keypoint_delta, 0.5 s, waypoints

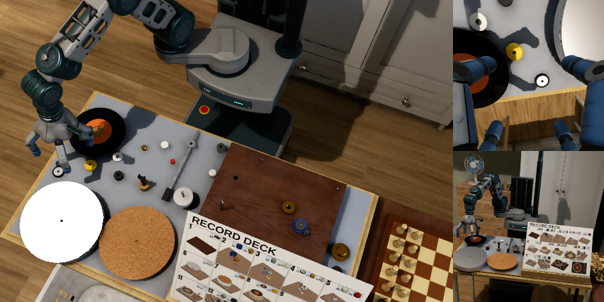R -443 1166 600, -9 99 -7, -95 -11 -28, 122, tips 0 -70 158, 72 0 158, 0 71 158, -71 0 158. Base. Camera 2053, 1 89 45, 100 -1 0

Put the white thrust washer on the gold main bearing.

R611526489389495559471459585t500521500i481500500m500480500r521500500 B500500500
